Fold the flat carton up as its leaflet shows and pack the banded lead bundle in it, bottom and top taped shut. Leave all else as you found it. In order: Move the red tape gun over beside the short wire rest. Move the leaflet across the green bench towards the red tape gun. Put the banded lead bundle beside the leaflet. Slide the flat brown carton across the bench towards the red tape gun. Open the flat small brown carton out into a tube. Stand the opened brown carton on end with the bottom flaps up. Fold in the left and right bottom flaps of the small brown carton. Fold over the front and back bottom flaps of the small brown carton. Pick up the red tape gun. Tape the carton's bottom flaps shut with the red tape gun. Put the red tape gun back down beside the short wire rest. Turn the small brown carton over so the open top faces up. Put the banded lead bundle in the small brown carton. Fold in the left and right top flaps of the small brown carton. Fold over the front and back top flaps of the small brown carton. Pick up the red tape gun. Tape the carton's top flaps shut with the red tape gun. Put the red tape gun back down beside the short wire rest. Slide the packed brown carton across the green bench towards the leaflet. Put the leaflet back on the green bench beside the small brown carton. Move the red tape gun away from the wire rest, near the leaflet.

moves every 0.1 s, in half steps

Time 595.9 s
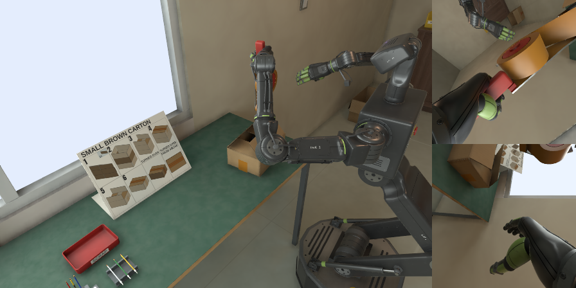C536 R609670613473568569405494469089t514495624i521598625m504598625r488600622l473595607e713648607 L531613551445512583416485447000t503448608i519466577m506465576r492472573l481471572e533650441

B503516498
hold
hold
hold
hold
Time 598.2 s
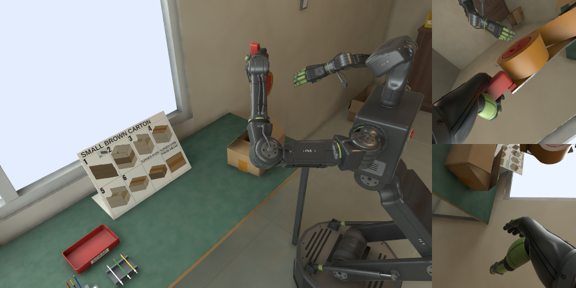C536 R604670608473567569405494469089t514495624i521598625m504598625r488599622l473595607e711648603 L526613547446512583416485448000t503448608i519466577m506465576r492472573l481471572e530646437

R456502433 L534512557486502508500e500476556
R441506414 L544520577483502511500
R441504411 L547516577483500513500
R443504410 L549516573483500513500
R443504410e370446499 L551516572481500512500
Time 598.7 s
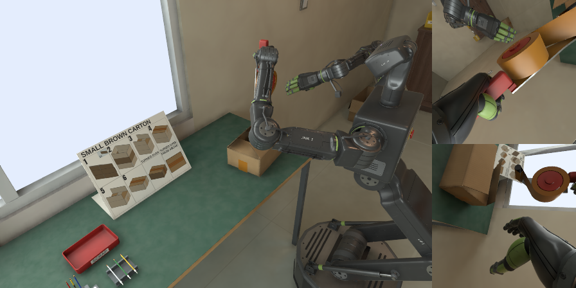C536 R591671590474567569405494469089t514495624i521598625m504598625r488599622l473595607e684635609 L535618564445517582418470451000t503448608i519466577m506465576r492472573l481471572e532639455

R443504410e368448486 L550518570481502512500
R443502413503500500500e368456476 L551518569484502512500
R438502414503502500500e362468463 L554522570486500511500
R434506417501508502500e362470445 L555526571489500509500
R427510425503518500500e359480429 L555528571489500506500e538478569
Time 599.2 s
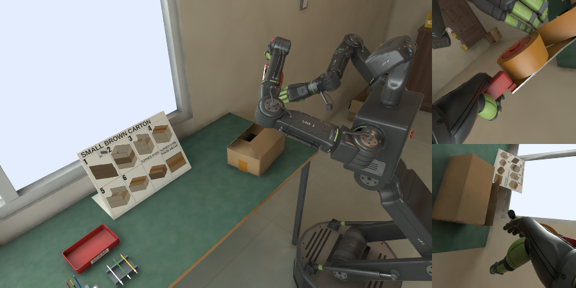C536 R575673566475567570404494471089t514495624i521598625m504598625r488599622l473595607e647623600 L548625585443522579422454457000t503448608i519466577m506465576r492472573l481471572e539631476

R420512436506526501500e361492415 L557528567491500505500e543478565
R413512441507530502500r499506499e371504405 L559526566492500503500e547484567
R412518445506534501500e385514397 L563522568493500501500
R414516445506536501500r500501499e396532396 L558520569491500502500e564486572
R420516448507534502500e407564405 L560522567490500503500e572474563
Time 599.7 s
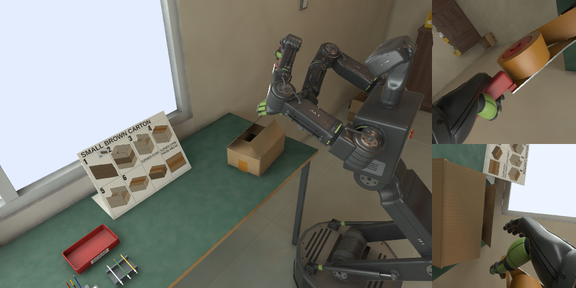C536 R551678549498563578400495502089t514495624i521598625m504598625r488600622l473595607e614626573 L564633607442526578425446462000t503448608i519467576m506465576r491472573l481471572e553627495

R425522452504522502500e426586428 L540524542e550474535
R430532455e446594443 L518530514498500501500e515492509
R439544464e463592458 L500534497
R450556471e472584461 L498534494
R467568480e483588475 L500534497
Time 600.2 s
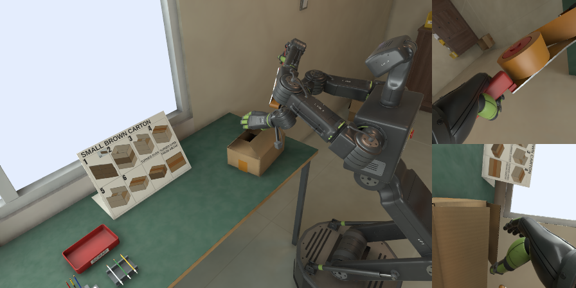C536 R534686538506562578401495513089t514495624i521598625m504598625r488599621l473595607e600649557 L569641613442526577426443463000t503447608i519467576m506465576r491472573l481471572e558625498

R484578489e492594483 L503536498
R495584496e501594492 L502534499497500500500
R499586498t501501500e505590491 L503538498
R502560499t504501501e506558495 L498550494e484534499
R501532502 L491572489
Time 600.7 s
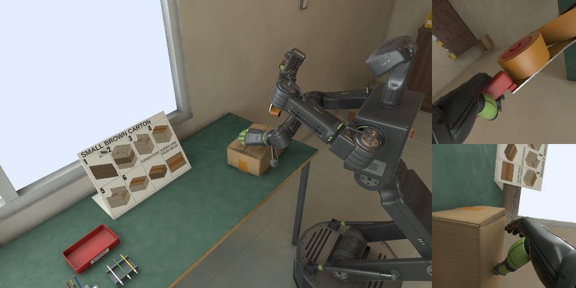C536 R531706535505561579401493512088t507496624i517599625m504598625r488599621l473595607e599670553 L569654612442526577426443464000t503447608i519467576m506465576r491472573l481471572e555630498

Rt511499501 L485584484
Rt512499501i506499501 L483580478
Rt514499500i504500500 L482568471
Rt515499500i505500500 L481554466
Rt516499500i505500500 L483532468496500501500
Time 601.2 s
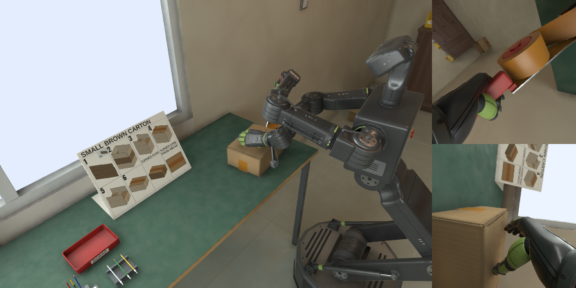C536 R530707535505561579401493511088t508496624i518598625m504598625r488599621l473595607e599670553 L564673607442526577426443463000t503447608i519467576m506465576r491472573l481471572e546641493

Rt517500501i506500501 L484510477494500502500
Rt518500501 L489498486489500506500e499482493
Rt519500501i507500501 L494500489483502508500e510472503
Rt519500500i507500500 L495500491482502509500e513478510
Rt520500500i507500500 L495498491483502511500t508482488e513482510
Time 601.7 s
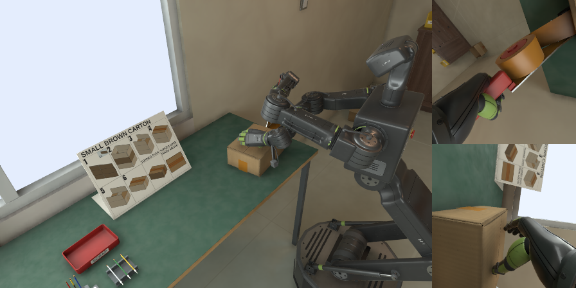C536 R531707535505561579401493511088t510495624i519598626m504598625r488599621l473595607e599670553 L562676603441529576428439468000t503447608i519466577m506465576r492473573l481472571e546639492

Rt520500500i507500500 L494498492486502508500t508482487
Rt521500500 L494498492
L494498492489502506500
Rt521500499i506500500
Rt522500499
hold
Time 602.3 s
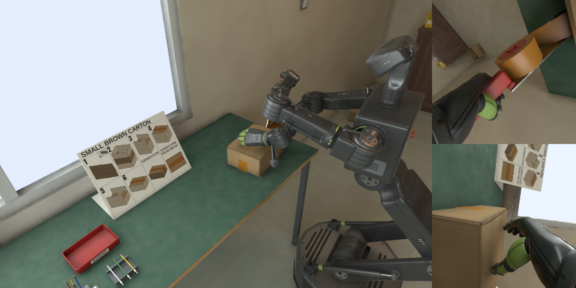C536 R531706536505561579401493511088t512495624i521598625m504598625r488599621l473596607e599670553 L562676603441530574429436469000t504447607i520465577m506465576r492473573l481472571e547638492

Rt522500500 L496498495486500511500
Rt523500500 L499498498481498515500
L500486497481500515500
Rt523500499 L496470495
Rt523500499 L494458492488502507500
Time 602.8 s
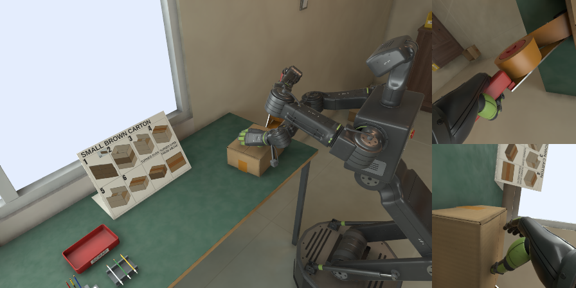C536 R530706536505561579401494511088t513495624i522599625m504598625r488599621l473596607e599670553 L563674604438531572433432471000t504447607i520465578m506465576r492473573l481472571e550635495

Rt524500499 L493456491
Rt524500499 L498462494486502508500
Ri504500500 L501468502486502511500
L504470505486502511500e523496523
L509470508491502505500e519502521
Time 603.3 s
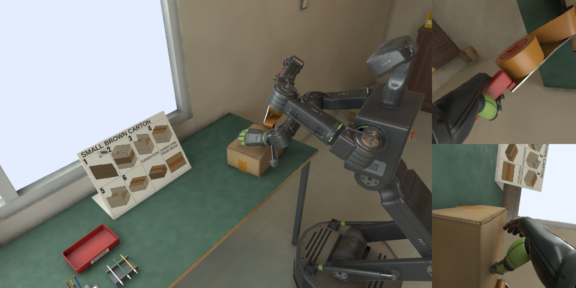C536 R530706535505561579401494511088t514495624i522598625m504598625r488599621l473596606e599669553 L563664605436532570436428474000t504447607i519466577m506465576r492473573l481472571e553631497

L499486496497500500500
L483500478508498497500
L474508467512498493500
L477508467515500491500
L483506475511500491500
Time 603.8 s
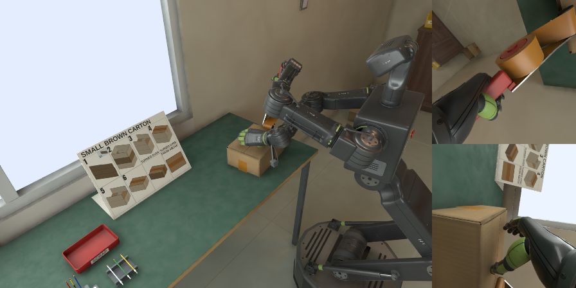C536 R530706535505561579401494511088t514495624i521598625m504598625r488599621l473596606e599669553 L559664600437529572433433468000t504447607i519466577m506465576r492473573l481472572e547634491

Ri504500501 L489502483506500495500
L497500490
hold
R503518500t523500499i503501500 L499500498
hold
